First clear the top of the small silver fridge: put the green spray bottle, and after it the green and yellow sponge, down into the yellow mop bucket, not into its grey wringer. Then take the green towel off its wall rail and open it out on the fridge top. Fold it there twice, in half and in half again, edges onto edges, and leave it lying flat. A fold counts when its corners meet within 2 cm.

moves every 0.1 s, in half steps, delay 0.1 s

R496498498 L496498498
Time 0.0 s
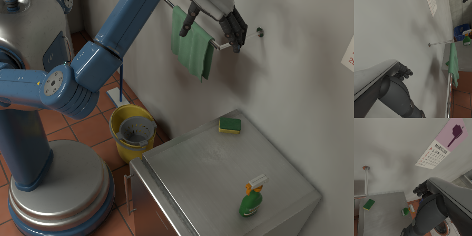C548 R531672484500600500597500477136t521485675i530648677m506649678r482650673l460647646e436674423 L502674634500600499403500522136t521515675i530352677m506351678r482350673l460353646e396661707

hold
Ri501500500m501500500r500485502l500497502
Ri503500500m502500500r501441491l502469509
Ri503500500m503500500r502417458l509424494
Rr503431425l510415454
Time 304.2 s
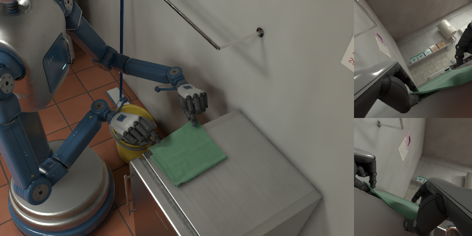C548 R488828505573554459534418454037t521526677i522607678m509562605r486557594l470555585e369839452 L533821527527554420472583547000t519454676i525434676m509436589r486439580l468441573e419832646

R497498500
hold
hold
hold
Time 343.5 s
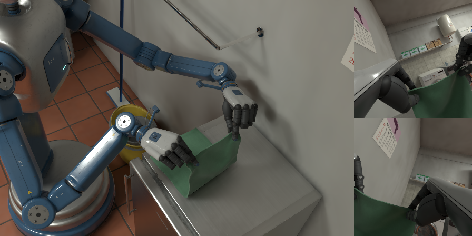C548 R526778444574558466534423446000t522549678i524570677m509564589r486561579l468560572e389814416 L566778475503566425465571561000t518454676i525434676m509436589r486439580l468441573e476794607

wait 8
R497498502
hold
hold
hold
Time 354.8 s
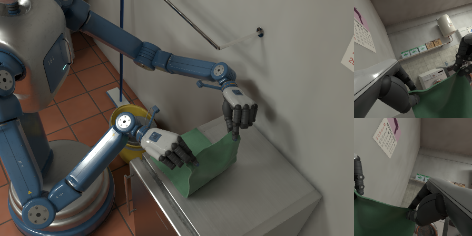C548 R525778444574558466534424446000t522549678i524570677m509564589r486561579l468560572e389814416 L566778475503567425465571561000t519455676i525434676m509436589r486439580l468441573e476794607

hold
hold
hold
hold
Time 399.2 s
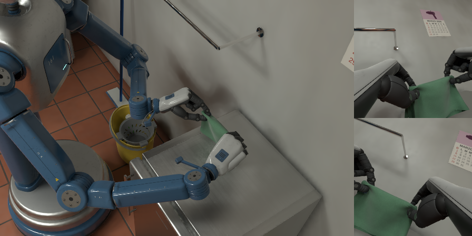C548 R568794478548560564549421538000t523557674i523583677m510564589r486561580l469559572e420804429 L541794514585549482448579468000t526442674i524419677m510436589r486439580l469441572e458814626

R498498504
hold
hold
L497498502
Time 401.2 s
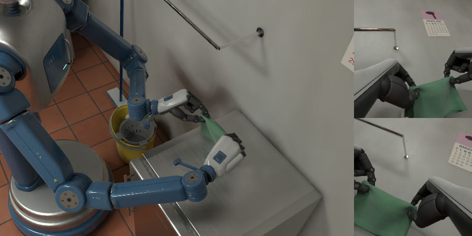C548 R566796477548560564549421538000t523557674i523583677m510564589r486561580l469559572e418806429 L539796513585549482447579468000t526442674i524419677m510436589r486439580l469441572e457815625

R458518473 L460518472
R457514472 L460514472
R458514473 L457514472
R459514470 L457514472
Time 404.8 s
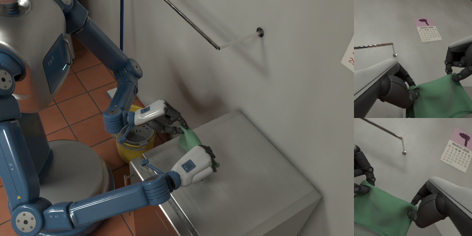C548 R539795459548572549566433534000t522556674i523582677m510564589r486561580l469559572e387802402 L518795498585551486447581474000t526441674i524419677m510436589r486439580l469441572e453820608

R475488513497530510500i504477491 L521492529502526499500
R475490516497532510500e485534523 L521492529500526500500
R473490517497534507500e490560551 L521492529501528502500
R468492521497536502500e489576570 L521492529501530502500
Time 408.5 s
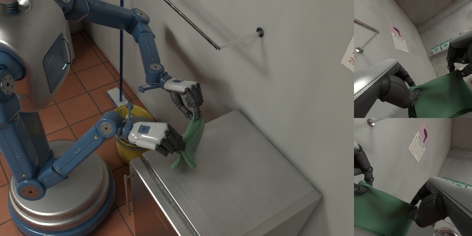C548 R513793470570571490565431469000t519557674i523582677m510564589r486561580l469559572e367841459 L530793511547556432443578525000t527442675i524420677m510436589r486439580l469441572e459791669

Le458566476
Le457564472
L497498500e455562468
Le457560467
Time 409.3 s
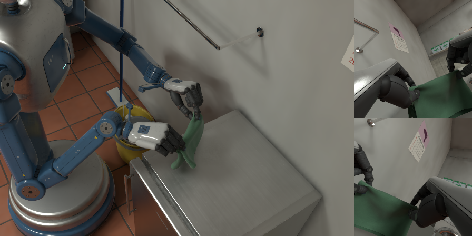C548 R513793470570571490565431469000t519557674i523582677m510564589r486561580l469559572e367841459 L530793511547556432444579525000t527442675i524420677m510436589r486439580l469441572e442814659

Le458548456
Le459546453
Le459544450
L497498500e458542449
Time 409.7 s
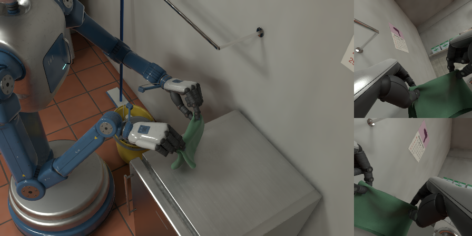C548 R513793470570571490565431469000t519557674i523582677m510564589r486561580l469559572e367841459 L530793511547556432444579525000t527442675i524420677m510436589r486439580l469441572e434823651

Le460538448
Le460536445
Le459534440
Le460534438
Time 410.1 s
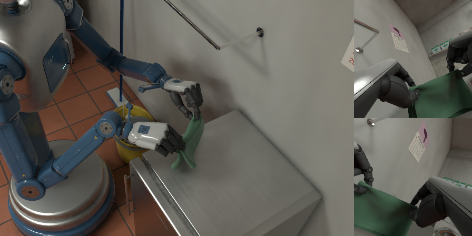C548 R513793470570571490565431469000t519557674i523582677m510564589r486561580l469559572e367841459 L530793511548555432444579525000t527442675i524420677m510436589r486439580l469441572e425831642

Le459532433
L498498501e462528434
Le473516453
hold
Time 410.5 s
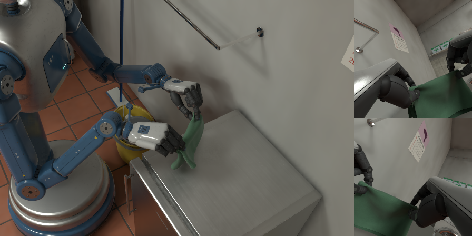C548 R513793470570571490565431469000t519557674i523582677m510564589r486561580l469559572e367841459 L530793511548555432444579525000t527442675i524420677m510436589r486439580l469441572e417837629

hold
hold
hold
hold
Re505492469
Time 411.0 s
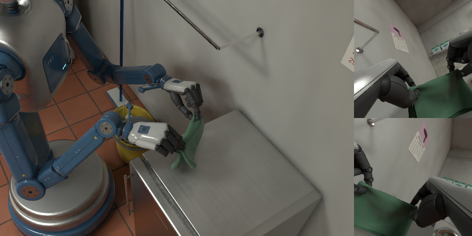C548 R513793470570571490565431469000t519557674i523582677m510564589r486561580l469559572e367841459 L530793511548555432444579525000t527442675i524420677m510436589r486439580l469441572e415838627

R498498501e508484440
Re511476426
Re511474426
Re512470427
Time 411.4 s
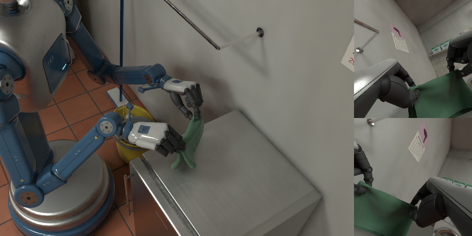C548 R513793470570570490565431469000t519557674i523582677m510564589r486561580l469559572e368838450 L530793511548555432444579524000t527442675i524420677m510436589r486439580l469441572e415838627

Re515468428
Re516466429
Re517464431
Re516462434
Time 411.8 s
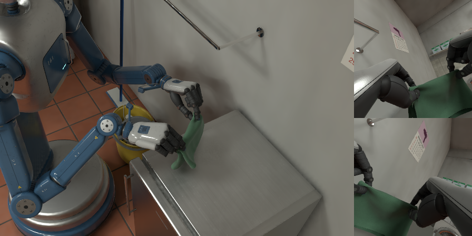C548 R513793470570570490565430469000t519557674i523582677m510564589r486561580l469559572e370832436 L530793511548555432444579524000t527442675i524420677m510436589r486439580l469441572e415838627

hold
Re508486480
hold
hold
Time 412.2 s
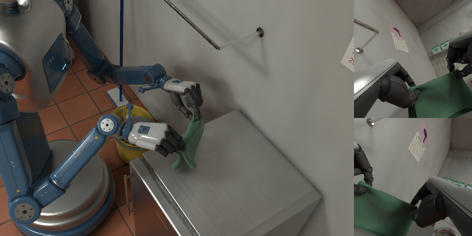C548 R513793469570570490565431469000t519557674i523582677m510564589r486561580l469559572e371827428 L530793511548555432444579525000t527442675i524420677m510436589r486439580l469441572e415838627

hold
hold
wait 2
R490498510499504498500 L500496503505506504500
R481498518499510498500 L501496504510512507500
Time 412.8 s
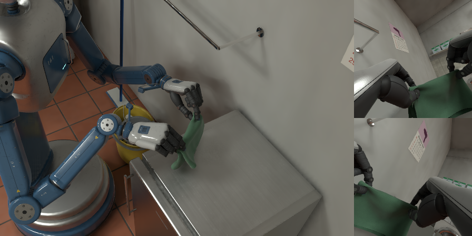C548 R513793469570570490565431469000t519557674i523582677m510564589r486561580l469559572e371827427 L530793511548556432444579525000t527442675i524420677m510436589r486439580l469441572e415838627

R471498531500516497500 L506492508514518512500
R466498535499522496500 L505494511516522515500
R460500541499524496500e505538585 L507492513517526517500
R460500544498526497500e508536590 L505494511519528516500
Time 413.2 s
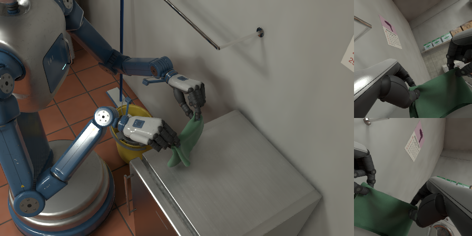C548 R507792475571568482559429462000t518557674i523582677m510564589r486561580l469559572e371833438 L531793512534566433441571540000t527442675i524421677m510436589r486439580l469441572e428831637

R458504548498532497500e511534603 L506494508514532509500
R459506552498536497500e513530614 L503498508507534503500e570424563
R460504554499536496500e526518594 L501502509500534497500e550438553
R464504549498534497500e539508568 L500502507496530495500
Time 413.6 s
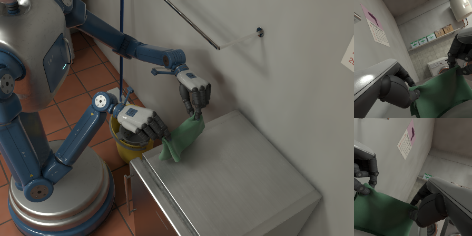C548 R499793484567566466547427451000t517557674i523582677m510564589r486561580l469559572e372840457 L531794513517573434449564557000t527442675i524421677m510436589r486439580l469441572e445815651

R473504537499528498500e536502550 L501500504496524495500
R480502524500520500500 L501500502496518498500
R488500514
hold
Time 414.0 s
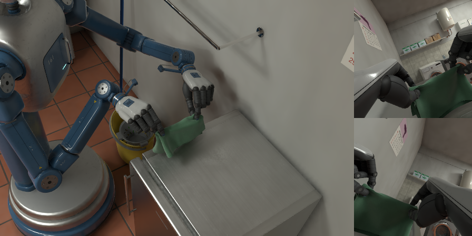C548 R494794490562564455536425444000t517557674i523582677m510564589r486561580l469559572e377841468 L531794515508571430460566563000t527442675i524421677m510436589r486439580l469441572e451808657

Ri503477491
hold
hold
hold
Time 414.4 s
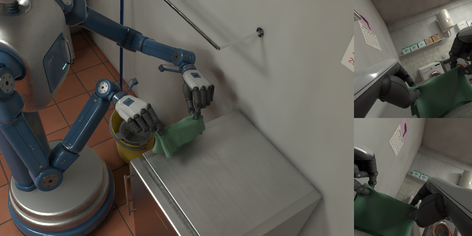C548 R494794491562564455537426444000t516557674i523582677m510564589r486561580l469559572e377841470 L531794514508571430460566563000t527442675i524421677m510436589r486439580l469441572e451808656

hold
hold
hold
hold
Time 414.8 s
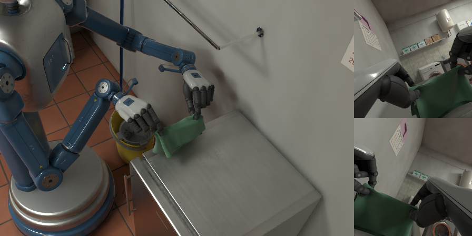C548 R494794491562565455537426444000t516557674i523582677m510564589r486561580l469559572e377841470 L531794514508571430460566563000t527442675i524421677m510436589r486439580l469441572e451808656

hold
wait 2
R502512489498500497500 L501510492496500495500
R506524478495502496500 L507522483493500493500
R512530469495502496500 L510528473491500494500
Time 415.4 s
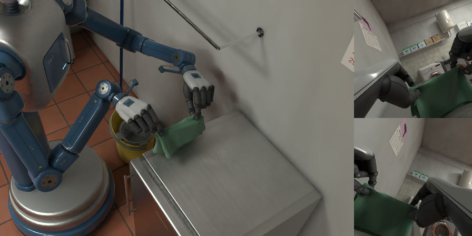C548 R494795490562564454536425445000t517557674i523582677m510564589r486561580l469559572e376841469 L532795514509570429461568562000t527442675i524421677m510436589r486439580l469441572e450809656

R515522467 L515522467492500496500
R519518464 L517518466495500496500
R519514464 L520514466498498497500
R520512463e504492468 L520512466496498498500
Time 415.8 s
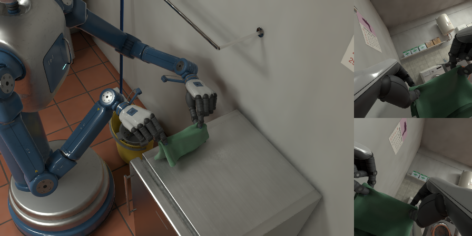C548 R498800483563562453535424446000t516557674i523582677m510564589r486561580l469559572e374841464 L535800507511566426463572559000t527442675i524421677m510436589r486439580l469441572e449813649

R519512464e505492466 L519512464496498498500
R518510467 L518514467498500497500
R516510471 L516510471498500497500
R509506481 L510504483
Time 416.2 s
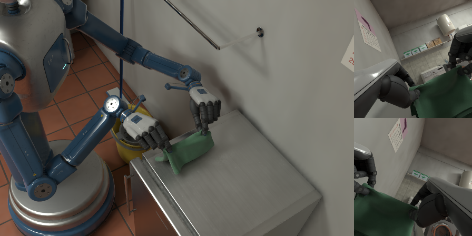C548 R503803476563562453535424446000t516557674i523582677m510564589r486561580l469559572e374839458 L540803500511564424464574557000t527442675i524421677m510436589r486439580l469441572e451815641

L503500493499498498500
hold
hold
hold
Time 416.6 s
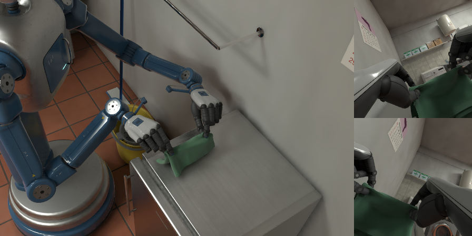C548 R504804474563562453535424446000t516557674i523582677m510564589r486561580l469559572e374839456 L541804498512564424464574556000t527442675i524421677m510436589r486439580l469441572e451816639

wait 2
L497496500
R495500504503498500500 L494500505503500500500
R491506511508498504500 L489506513508500504500
R486510518512498506500 L487510519512500506500
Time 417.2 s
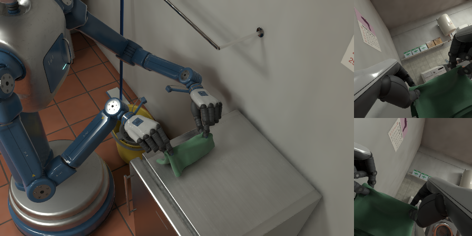C548 R503804475563563454536424445000t516557674i523582677m510564589r486561580l469559572e374839456 L541804499512565425463573557000t527442675i524421677m510436589r486439580l469441572e451816639

R484512522516498508500 L485512521513500508500
R486514518520498510500 L488516518517500510500
R491518511525498511500i504477491e511502515 L490518510522502514500
R495522504529498513500e524494492 L495520504527502517500
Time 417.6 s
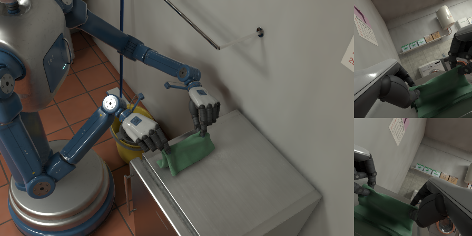C548 R501808479559572463541434437000t516557674i523581677m510564589r486561580l469559572e372840461 L538808503508573432459565564000t527442675i524421677m510436589r486439580l469441572e453813644

R498522497532498517500i504477491e526492488 L500522500531500519500
R499518496529498516500e520496503 L500520497528500519500
R497514500522498514500 L499512498522500514500
R496508501514500509500t507522492 L497508500515500507500
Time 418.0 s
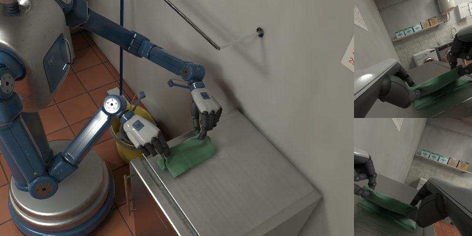C548 R500814480552583480548453426000t516556674i523581677m510564589r486561580l469559572e375840461 L538814504497584447452545575000t527443675i524421677m510436589r486439580l469441572e460806644

hold
L496498501503500500500
hold
hold
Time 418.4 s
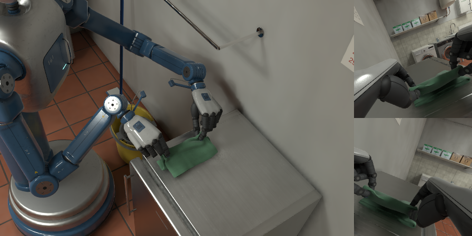C548 R500815480549586484549458424000t516556675i523580677m510564589r486561580l469559572e376840463 L537815504495587451451541577000t527443675i524421677m510436589r486439580l469441572e463804643

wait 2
R500502497492500496500 L500502497494500495500
R501506494485500493500 L501506494486500491500
R501512492477502489500 L500514493478500486500
R503514490475502486500 L503514490473500483500
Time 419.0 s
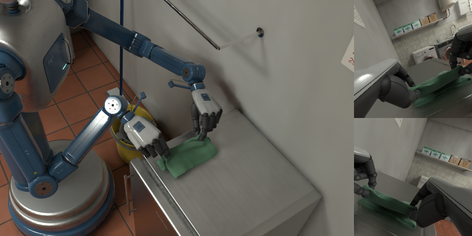C548 R501815480551584480548453426000t516556675i523580677m510564589r486561580l469559572e375840461 L538815504498585447452546575000t527443675i524421677m510436589r486439580l469441572e461806643

R506516491475502486500i504477491 L506516491474500484500
R508512487480500490500 L508512487481500487500
R510508480490500493500e499492471 L512510479488500494500
R515506472 L513506471495500496500
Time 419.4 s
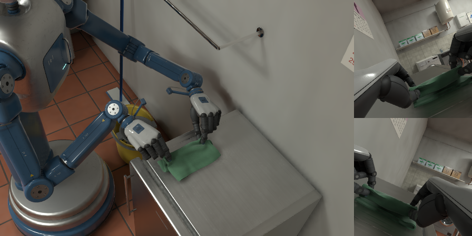C548 R502818477557575466542437435000t516556674i523581677m510564589r486561580l469559572e371839456 L540818501506575434458562566000t527443675i524421677m510436589r486439580l469441572e454813642

R518504467499500498500t507523492 L517506468
R518504467 L517502468
R516504471 L519502472
R513502473i504476490 L516502474
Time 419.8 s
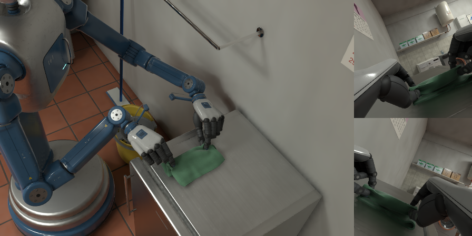C548 R506819471558573464542436436000t516557675i523581677m510564589r486561580l469559572e372838452 L543819495507573432459564565000t527443675i524421677m510436589r486439580l469441572e455814635

R508500484 L507500483
hold
hold
L498498501
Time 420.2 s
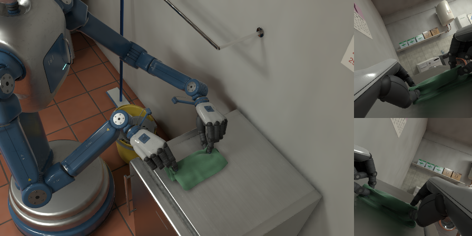C548 R508820467558573464542436436000t516557675i523581677m510564589r486561580l469559572e372837450 L546820491507573432459564565000t527442675i524421677m510436589r486439580l469441572e457813631

R495498504 L497498502
R489498515 L489500515497498500500
R478500531500502500500 L479500532
R470498547e497508527 L471500545e478504545
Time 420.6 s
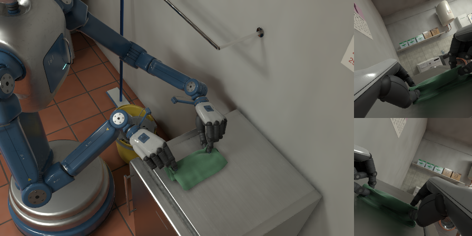C548 R508820468558573464542436436000t516557675i523581677m510564589r486561580l469559572e372838450 L545820492507573432459564565000t527442675i524421677m510436589r486439580l469441572e456814632

R467496553e497508527 L466498552
R466498552e494510529 L464498553
R466500552e492512533 L464500553
R463500551e492510533 L464498553500500500500
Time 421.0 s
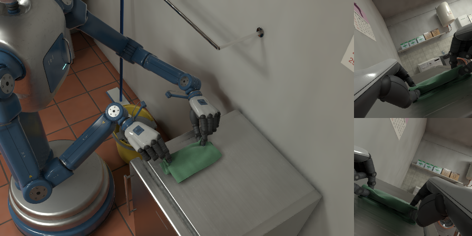C548 R502819477558573464541435436000t516557675i523581677m510564589r486561580l469559572e370839456 L540820501508573432458565564000t527442675i524421677m510436589r486439580l469441572e451815643

R464498553e492508533 L463498551
R464498553e493508535 L463498551
R466498552e493508535 L465498550
R466500549500500500500 L465500550502500499500
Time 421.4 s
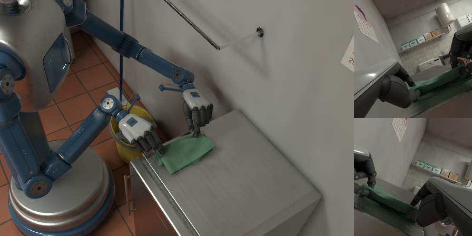C548 R494820489558573464541435436000t516557675i523581677m510564589r486561580l469559572e368841463 L532819513509572432458565563000t527442675i524421677m510436589r486439580l469441572e444815654

R468500548499500498500 L466498549
R470500544498500497500 L468500545500500497500
R470502541496500498500 L470502541498500497500
R474502536496500498500 L471502535498498497500
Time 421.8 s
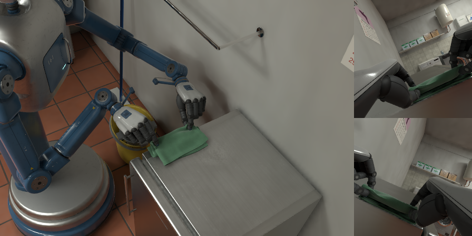C548 R488820499559572463540434436000t516557675i523581677m510564589r486561580l469559572e365843469 L526820523511573432459566563000t527442675i524421677m510436589r486439580l469441572e437814665

R478502531496500498500e499502513 L475500530498498497500
R484500519 L486500518
R494498505499500498500 L495500506
R499498498
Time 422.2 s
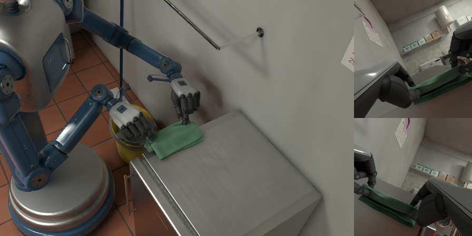C548 R484820505560570461539432438000t516557675i523581677m510564589r486561580l469559572e363843472 L521820530514571431460568561000t527442675i524421677m510436589r486439580l469441572e430813671

hold
hold
hold
hold
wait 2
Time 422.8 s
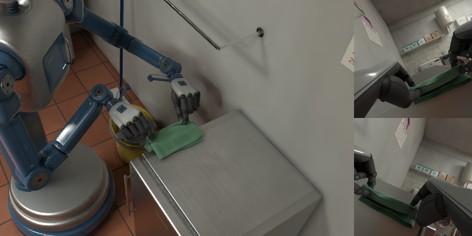C548 R484820506560570461539432438000t516557675i523581677m510564589r486561580l469559572e363843472 L521820530513571431459567562000t527442675i524421677m510436589r486439580l469441572e431813671

R493500507501500502500 L492500506503500500500
R487504517 L486502515
R482506523502500503500 L481504521504502502500
R481506521 L482504523504502502500
R484506519504500502500 L482504520504500502500
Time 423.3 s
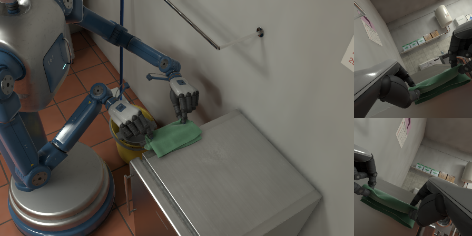C548 R482821509559571461540433438000t516557675i523581677m510564589r486561580l469559572e362844475 L519821532513572432459566563000t527442675i524421677m510436589r486439580l469441572e429812674

R486506518 L485504516504500502500
R490502510 L490500510
hold
hold
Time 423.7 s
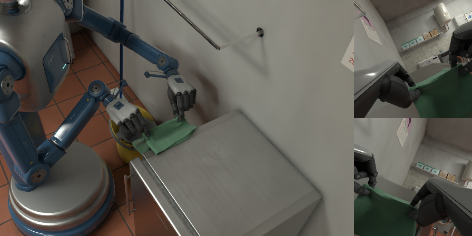C548 R479822512558572463541434437000t516557675i523581677m510564589r486561580l469559572e361844477 L517822536512574434458564564000t527442675i524421677m510436589r486439580l469441572e427810678

hold
hold
hold
R497498500
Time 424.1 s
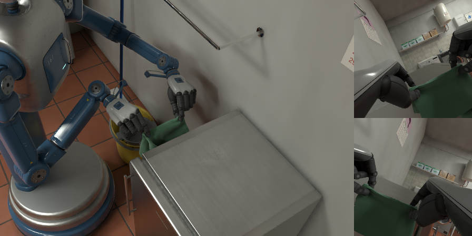C548 R479823512558572463541434437000t516557675i523581677m510564589r486561580l469559572e361844477 L517822536511574434458564565000t527442675i524421677m510436589r486439580l469441572e428810678

hold
hold
hold
hold
